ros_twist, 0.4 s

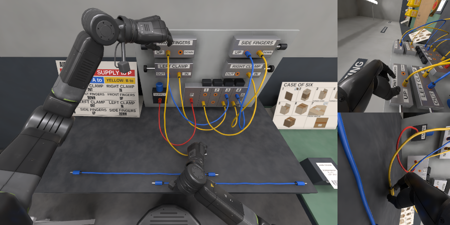R 348 -156 20, 25 -66 -70, 95 30 6, 1, tips 21 37 124, 15 62 127, 7 45 63, -10 43 56, -22 42 51. L 586 20 406, 73 -23 -64, 0 94 -34, 14, tips 15 -26 124, 15 -67 126, 6 -44 74, -10 -41 66, -22 -40 59. Base. Head 0 48. Camera 71 0 619, 67 0 -74, 0 -100 0

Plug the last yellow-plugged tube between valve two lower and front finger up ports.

right_twist: {linear: {x: 0.003, y: -0.002, z: -0.008}, angular: {x: 0.00, y: 0.00, z: 0.00}}
right_gripper: {position: 0.000}
right_thumb: {thumb_x: 0.000, thumb_y: 0.000, thumb_z: 0.000}
right_index: {index_x: 0.000, index_y: 0.000, index_z: 0.000}
right_middle: {middle_x: 0.000, middle_y: 0.000, middle_z: 0.000}
right_ring: {ring_x: 0.000, ring_y: 0.000, ring_z: 0.000}
right_little: {little_x: 0.000, little_y: 0.000, little_z: 0.000}
left_twist: {linear: {x: 0.000, y: 0.000, z: 0.000}, angular: {x: 0.00, y: 0.00, z: 0.00}}
left_gripper: {position: 0.014}
left_thumb: {thumb_x: 0.000, thumb_y: 0.000, thumb_z: 0.000}
left_index: {index_x: 0.000, index_y: 0.000, index_z: 0.000}
left_middle: {middle_x: 0.000, middle_y: 0.000, middle_z: 0.000}
left_ring: {ring_x: 0.000, ring_y: 0.000, ring_z: 0.000}
left_little: {little_x: 0.000, little_y: 0.000, little_z: 0.000}
cmd_vel: {linear: {x: 0.000, y: 0.000}, angular: {z: 0.000}}
head: {pan: 0.00, tilt: 0.00}
